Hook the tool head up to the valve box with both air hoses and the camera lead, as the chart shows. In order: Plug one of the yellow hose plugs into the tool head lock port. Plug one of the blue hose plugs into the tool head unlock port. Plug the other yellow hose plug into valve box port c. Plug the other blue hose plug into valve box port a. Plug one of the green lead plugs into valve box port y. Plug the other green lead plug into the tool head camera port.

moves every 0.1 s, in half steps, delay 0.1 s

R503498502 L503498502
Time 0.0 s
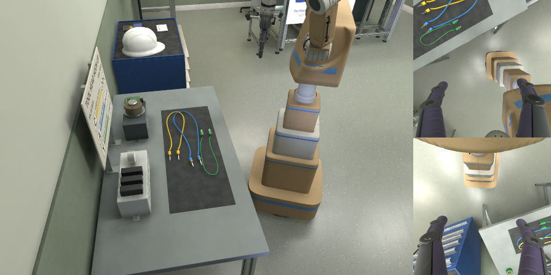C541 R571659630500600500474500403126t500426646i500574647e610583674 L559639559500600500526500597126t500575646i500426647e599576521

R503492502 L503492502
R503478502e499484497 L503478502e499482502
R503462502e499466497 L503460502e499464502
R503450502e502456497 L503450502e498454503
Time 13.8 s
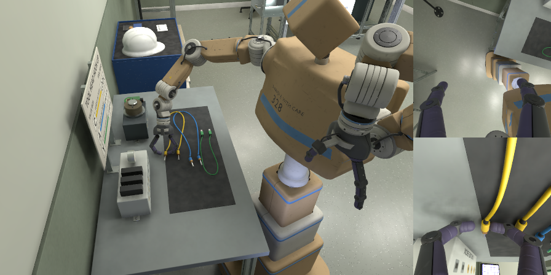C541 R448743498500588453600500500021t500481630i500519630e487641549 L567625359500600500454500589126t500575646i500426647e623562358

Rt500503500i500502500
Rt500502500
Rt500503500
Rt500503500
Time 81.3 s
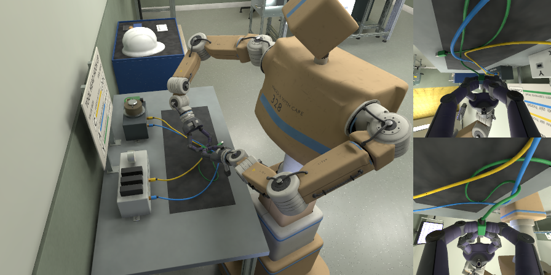C541 R496719482547563438581498559008t500487629i500511630e493639560 L498715477450546573418500443003t500509646i500489646e554661377

R504496498498504502500t500502499i500495498 L502498500502498498500t500489495i500514494
R504494496494506500500t500499500i500501500 L502498500508494492500
Rt500497500i500503500 L504498500521482471500t500487494i500516493
R504496496498502500500t500495500i500505500 L504498500536468448500i500517492
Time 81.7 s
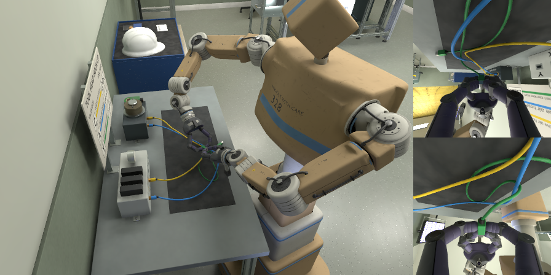C541 R496719481545562436582500557009t500486630i500512630e494639562 L498715477450546573419503442003t500508646i500489646e554661377

Rt500489501i500512500 L502498500547458432500t500486493i500518491e522532503
R502498500t500493501i500512500 L502498500553454425500t500485493i500520491
Rt500496500i500507500 L502496498554450421500t500485492i500521490
Ri500501500 L502498498554450421500t500484492i500522489
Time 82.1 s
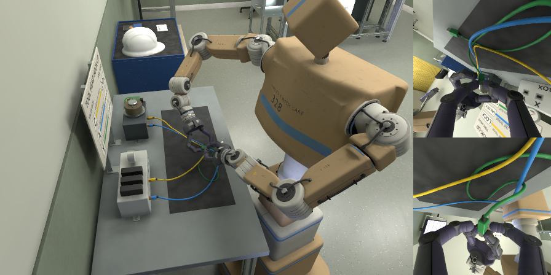C541 R496719481544562435583500556029t500477630i500522631e494639562 L498715478450546574450555433002t500508646i500489646e559668377

L502498498551454426500t500483491i500523488e527534513
L502498498545460436500i500524487
L504496498532470454500t500482491i500526487
L504496500519482473500t500481490i500527486
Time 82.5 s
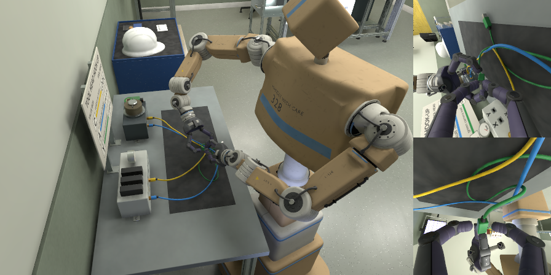C541 R496719481544562435583500556030t500476630i500523631e494639562 L498715477450546574511588453002t500508646i500489646e565676379

Li500528485
L502498500t500480489i500529484
Li500530483
Lt500478488i500531482
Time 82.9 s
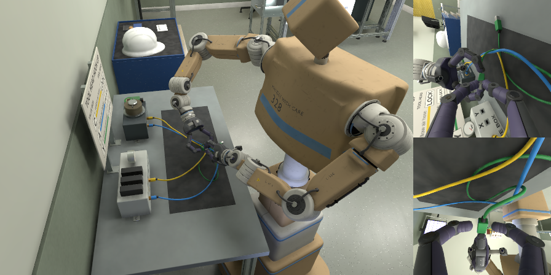C541 R496719481544562435583500556030t500476630i500523631e494639562 L498715477450546573526589462002t500507646i500489646e567678380

Lt500478487i500532481
Lt500477487i500533480
Lt500477486i500534479
hold
Lt500475485i500536477
hold
Lt500474484i500537475
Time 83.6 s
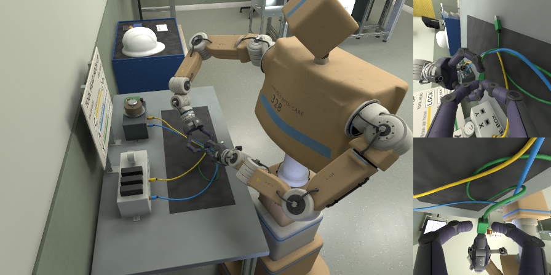C541 R496719481544562435583500556030t500476630i500523631e494639562 L498715477450546573525589462001t500507646i500489646e567678380

Lt500474483i500538474
Lt500473483i500539473
Lt500472482i500540472
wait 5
R504498500498506498500t500506500i500495500
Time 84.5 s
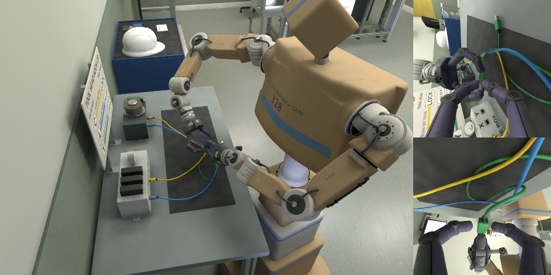C541 R496719481544562435583500556030t500476630i500523631e494639562 L498715477450546573525589462001t500507646i500489646e567678380

R504498500496512494500
R504498500494514492500i500495500
R504498500494512494500t500502500i500495500
R504498500496508496500t500502500i500495500
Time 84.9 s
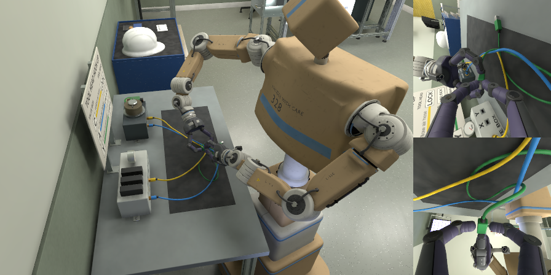C541 R496719481542558431586498551020t500482630i500519631e496640564 L498715477450546573525589462001t500507646i500489646e567678380

Rt500502500i500495500
Rt500503500i500495500
Rt500504500i500499500
Rt500502498i500495497
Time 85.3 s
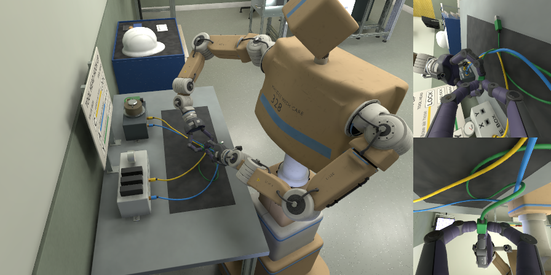C541 R496719481541556428588498548014t500484630i500514631e497641565 L498715477450546573525589462001t500507646i500489646e567678380

Rt500508494i500484490
Rt500514490i500475482
Rt500516489i500475481
Rt500517489i500474481 Lt500479488i500532481
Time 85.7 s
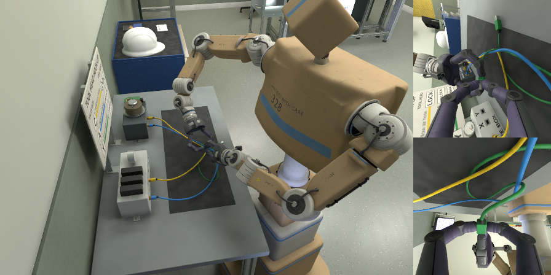C541 R496719481541556428588498548011t500485629i500512630e497641565 L498715478450546573525589462001t500507646i500489646e567678380

L504496498t500492496i500512495
L506496496t500501500i500499500
L510492490t500503500i500497500
R500498502 L515486481t500505500i500496500
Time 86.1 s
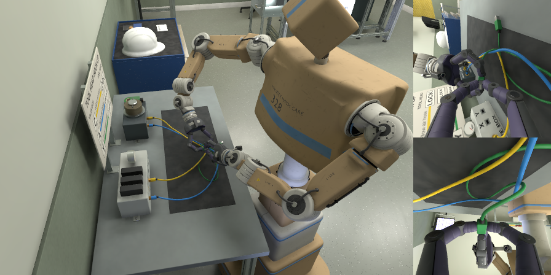C541 R496719481541556428588498548010t500486629i500513630e497641565 L498715477450546573525589462003t500508646i500488647e567678380

R494502508502504502500 L528474463t500519499i500485499
R487506513504510502500 L537464444502500500500t500517500i500487500e519492437
R474504507508528504500 L546458422t500511500i500491500e528484417
R464498500512548505500 L549456404e538478406
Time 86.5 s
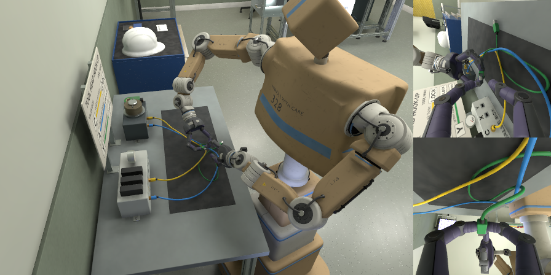C541 R494720483538558428589498545010t500486629i500513630e497640566 L503710470450546573525589462030t500524646i500476646e570678371

R460494494516562505500 L547458390e547470400
R459494490516566505500 L541464384e553462403
R455494488518566503500 L534468378e560454407
R455494488518566499500 L530472376
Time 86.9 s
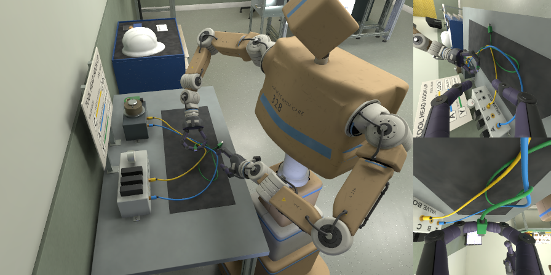C541 R484721482506566425600498506010t500486629i500513630e503638572 L512702447449546573525589462036t500526646i500474646e581672350

R457494488518564497500 L526474377
R457496488518564497500 L526474381
R455496488518566495500 L525476395
R455496486516566491500e451512440 L522480415
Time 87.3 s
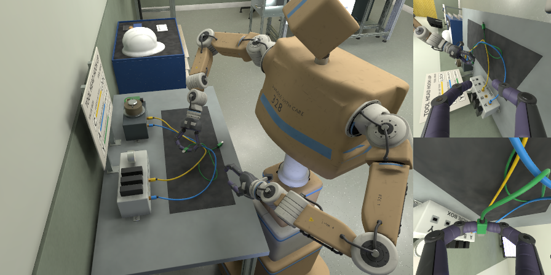C541 R474721480475576440591498459010t500486629i500513630e501639570 L518697422449546573526589462036t500526646i500474646e595662334

R455496486516566489500 L515486439
R451496486516566489500 L508490462
R451494486513564487500 L505494484
R449496486513564485500
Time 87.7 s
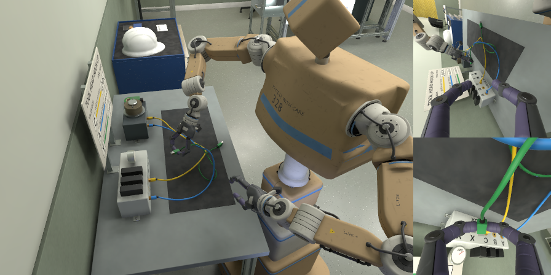C541 R463721478458584464562498422010t500486629i500513630e491642556 L521694408450545574526589462036t500526646i500474646e604655329

R445510487511560485500
R443528489509554486500
R456538492508536490500
R472538495504518496500 L502498502
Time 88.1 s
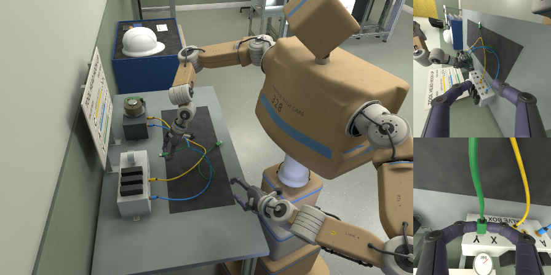C541 R451724475457590488524499403010t500486629i500513630e482643535 L521694407450545574525589463036t500526646i500474646e604655328

R484530499
R492518502
R498508500
R500504500
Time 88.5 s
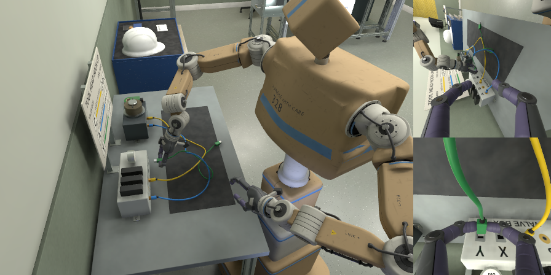C541 R447730475458591493516500401010t500486629i500513630e482646530 L521694408450545574525589462036t500526646i500474646e605655328

hold
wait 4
R502498502 L502498502
hold
hold
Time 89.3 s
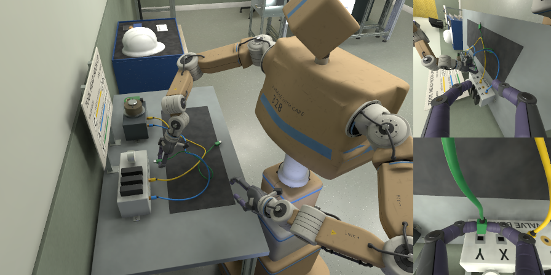C541 R446731475458591493516500401010t500486629i500513630e482647530 L521694408450545574525589463036t500526646i500474646e604655328

L502498502
hold
R500496502
R490498500500500496500
R480498499500498492500
R476498497500498492500
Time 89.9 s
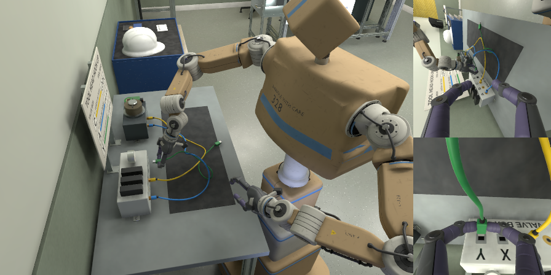C541 R445732475460591493516500401010t500486629i500513630e482647530 L521694408450545574525589463036t500526646i500474646e604655328

R476496497500498496500e493488482
R480496497
R486496499
R488496499
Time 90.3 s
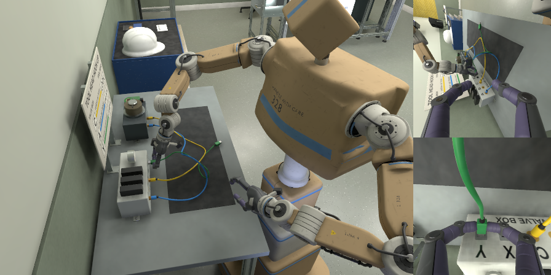C541 R440732474463593493518499402010t500486629i500513630e481645527 L521694408450545574525589463036t500526646i500474646e604655328

R484496499 L500498502
R484498499
R482496499
R480496497498502500500
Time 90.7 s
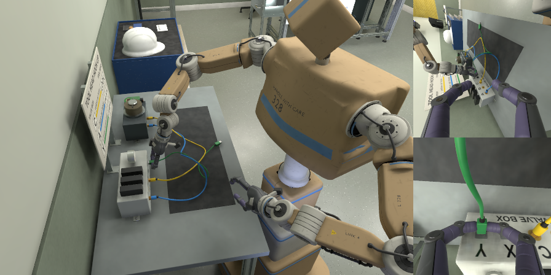C541 R439732474463593493518499402010t500486629i500513630e481645526 L521694408450545574525589463036t500526646i500474646e604655329

R476496497
R480496499
R476496497
R476496497
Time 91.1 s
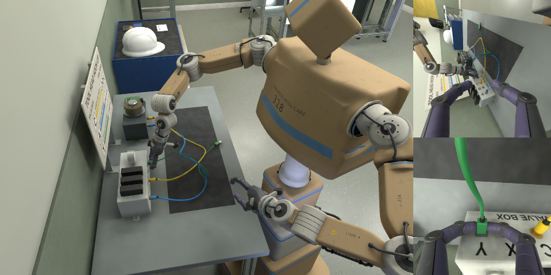C541 R437732473464593492518499402011t500486629i500513630e481645525 L521694408450545574525589463036t500526646i500474646e604655329

hold
hold
R488496501
R494496500
R500496502
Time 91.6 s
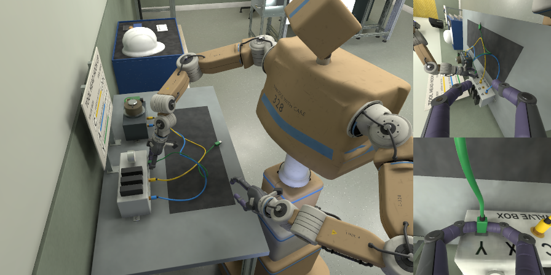C541 R436732473463593492518499402011t500486629i500513630e481645524 L521694408450545574525589463036t500526646i500474646e604655329

R506496502
hold
hold
hold
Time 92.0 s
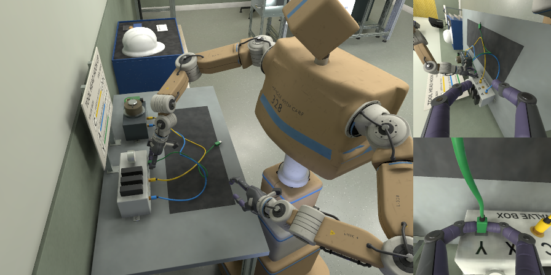C541 R437732473463593492517499402010t500486629i500513630e481645526 L520694408450545574526589463036t500526646i500474646e604655328

hold
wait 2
Rt500509495i500485492
R502498502t500499500i500499500
R502496502t500498500i500502500
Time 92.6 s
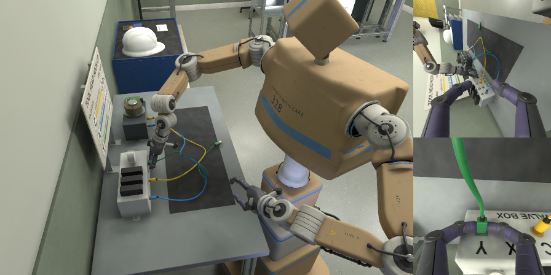C541 R437732473463593492517498402010t500486629i500513630e481645526 L521694408450545574525589463036t500526646i500474646e604655328

R502494502t500496500i500504500
R502486502t500494500i500506499
R506474502i500506499
R522454505t500499500i500504500
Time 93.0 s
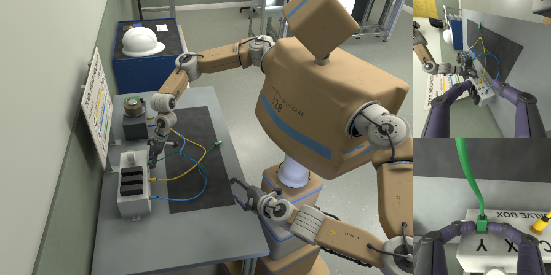C541 R437730473463593492517498402021t500480629i500517630e481644526 L521694408450545574525589463036t500526646i500474646e604655328

R541442510502498498500i500501501
R563444523503492488500
R582458538505486476500e498456532
R593476552508482466500e497442530
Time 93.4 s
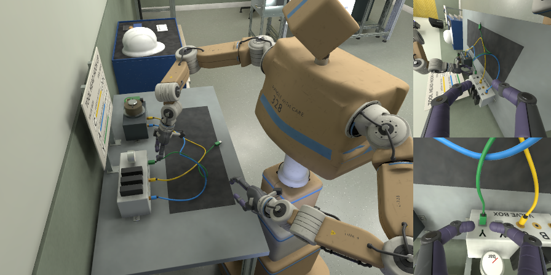C541 R447720477468594492521499402023t500480629i500520631e481639531 L521694408450545574525589463036t500526646i500474646e604655328

R599490559514480459500t500500501e497442520
R599496561516478455500e499450512
R599498563518476455500e498456504
R599496561518476455500e498462496
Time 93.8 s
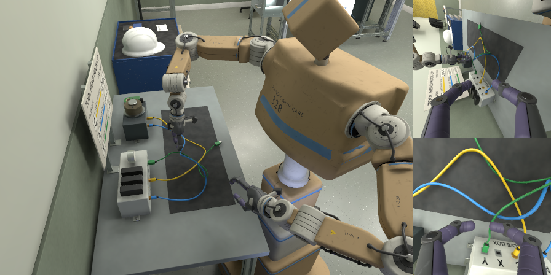C541 R468718489496600498535499406023t500480630i500519631e480628537 L521694408450545574525589463036t500526646i500474646e604656328

R599498561520476457500e497474488
R599498561522476459500e497484478
R599500561524476459500e493500474
R597508557526478461500e490516462
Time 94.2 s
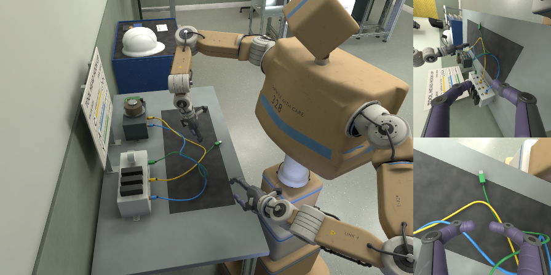C541 R489718502524596514551500414023t500480630i500519631e480622537 L521694408450545574525589463036t500526646i500474646e604655328

R595522556526478463500e492530454
R568546539519484473500e494540452
R543566524511490483500
R519560511
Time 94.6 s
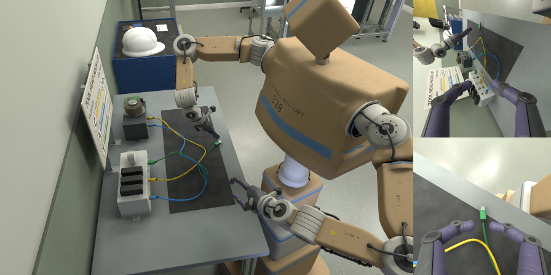C541 R506726512541585533562500421023t500480630i500519631e479628529 L521694408450545574525589463036t500526646i500474646e604655329

R508544506
R502528502
R502516502
R502508500
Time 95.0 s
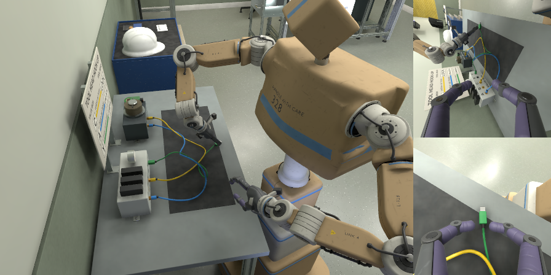C541 R507735513543584534563500422023t500480630i500519631e479636525 L521694408450545574525589462036t500526646i500474646e604655328

hold
R502500500
hold
R502498502
hold
R502498502500498500500
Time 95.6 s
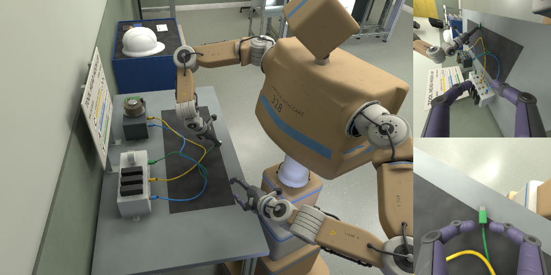C541 R507736513542584534563500422023t500480630i500519631e479637525 L521694408450545574525589463036t500526646i500474646e604655328

R510502506500496500500
R517510511500494500500
R517518511500494500500
R512524507500494500500
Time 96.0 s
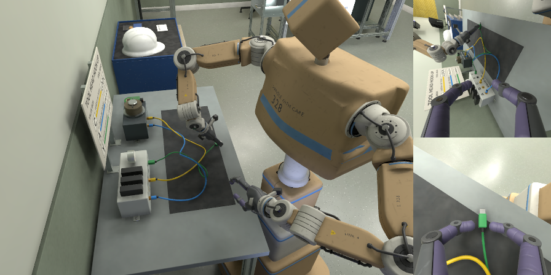C541 R509738515541584535565500424023t500480630i500519631e479638525 L521694408450545574525589463036t500526646i500474646e604655328

R508522504
R504516502
R502508502
R502504502
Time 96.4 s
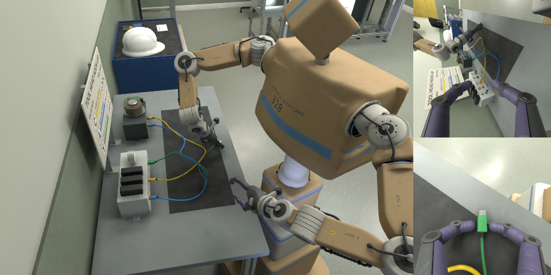C541 R510742515541584536567500425023t500480630i500519631e480641524 L521694408450545574525589463036t500526646i500474646e604655328

hold
R502500500
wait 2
Rt500505500i500495500
hold
Ri500495500
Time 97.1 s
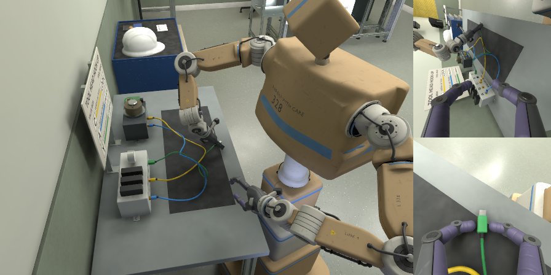C541 R510742515541584536567500425019t500482630i500518631e480642523 L521694408450545574525589463036t500526646i500474646e604655328

Rt500503500i500495500
Ri500495500
Rt500501498i500495497
Rt500508494i500485491
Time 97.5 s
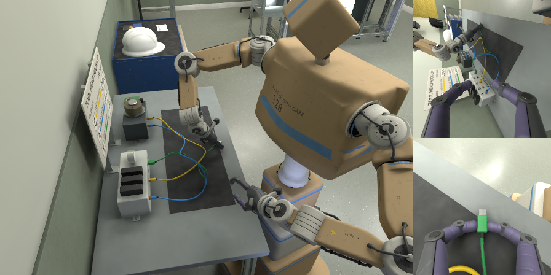C541 R510742515541584536567500425013t500485630i500514631e480642523 L521694408450545574525589463036t500526646i500474646e604655328

Rt500514490i500477483
R502490502t500512493i500482488
R502478502t500508496i500487493
R502458502t500506497i500490495
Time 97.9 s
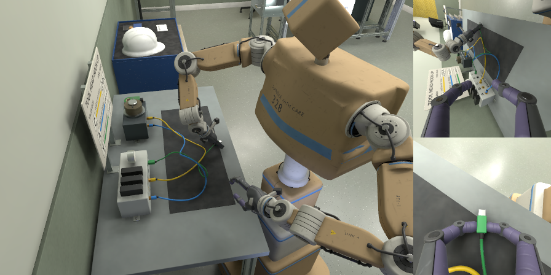C541 R510742515541584536567500426011t500485629i500513629e480641524 L521694408450545574525589463036t500526646i500474646e604655328

R502436502
R494414506502492500500t500507496i500489494e492438510
R483400519502476500500t500509495i500486492e494424506
R469406531502460500500t500510493i500484490e494416494
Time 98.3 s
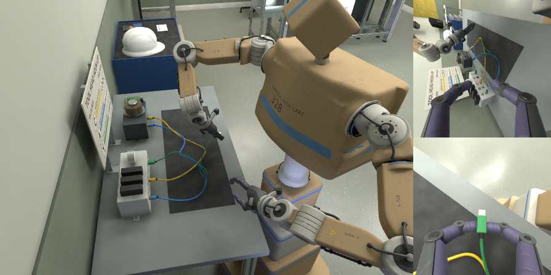C541 R509727516538584538570500429011t500485629i500513629e479633527 L521694408450545574525589463036t500526646i500474646e604655328

R458430544502444498500t500512492i500481488e499430484
R450448552502434498500t500514491i500479486e501442486
R449460554502432500500t500515490i500477484e504448490
R449466554502432500500e506456494
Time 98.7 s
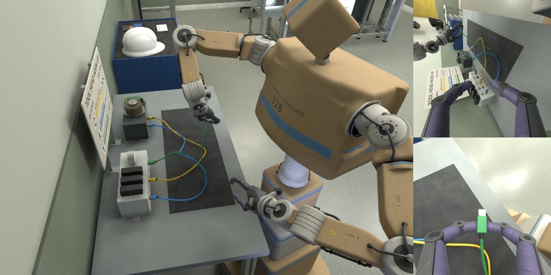C541 R499713526520584550593500463011t500485629i500513629e479618527 L521694408450545574525589463036t500526646i500474646e604655329

R448472553502434500500t500517489i500475483e506466508
R444478553500432500500e509476522
R442486551500434502500e508488544
R440494551500434502500e513510563
